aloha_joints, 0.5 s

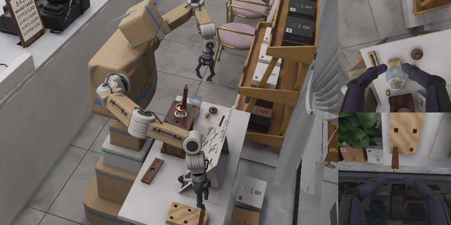R joints 113 44 -126 56 -65 21 15, 530 -499 206, 25 0 -97, 0 100 0, 34, tips 0 -25 146, 0 25 147. L joints 126 54 -125 126 -74 12 -33, 321 348 191, 0 0 -100, 98 -18 0, 26, tips 0 22 146, 0 -21 146. Torso joints 457. Base. Camera 611 -1435 1483, -20 72 -66, 95 31 5
[2.204, 0.949, -2.179, 2.193, -1.286, 0.209, -0.578, 0.21, 0.000, 0.022, 0.146, 0.000, -0.021, 0.146, 1.967, 0.770, -2.198, 0.976, -1.135, 0.362, 0.265, 0.27, 0.000, -0.025, 0.146, 0.000, 0.025, 0.147, 0.457, 0.000, 0.000, 0.000]

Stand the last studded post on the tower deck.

[2.204, 0.949, -2.179, 2.193, -1.287, 0.209, -0.578, 0.21, 0.000, 0.022, 0.146, 0.000, -0.021, 0.146, 1.838, 0.791, -2.164, 0.991, -1.031, 0.302, 0.292, 0.15, 0.000, -0.017, 0.144, 0.000, 0.013, 0.143, 0.457, 0.000, 0.000, 0.000]
